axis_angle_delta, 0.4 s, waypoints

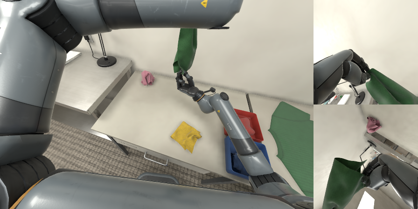R 604 -74 1094, 34 43 84, 43 73 -54, 0, tips 18 44 121, 24 55 124, 6 47 123, -14 43 56. L 631 -56 1334, 56 15 -82, -79 -22 -58, 0, tips 17 -42 122, 24 -57 124, 6 -58 125, -13 -51 121. Base. Head 6 52. Camera 125 8 1419, 61 6 -79, 10 -99 0

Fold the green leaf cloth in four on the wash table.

right position: -0.9 -1.3 0.6; rotation: -0.63 -0.77 -0.04 12.5; thumb: 0.4 2.9 -1.6; index: -0.1 -1.4 -0.6; middle: 0.0 -1.5 -0.9; ring: 0.0 0.0 0.0
left position: 1.2 2.6 -0.5; rotation: -0.48 0.04 -0.88 8.5; thumb: 0.5 -3.0 -1.6; index: -0.2 1.9 -0.9; middle: 0.0 1.2 -0.6; ring: 0.0 0.0 0.0
base: 0.0 0.0 0.0
head: -0.1 0.0
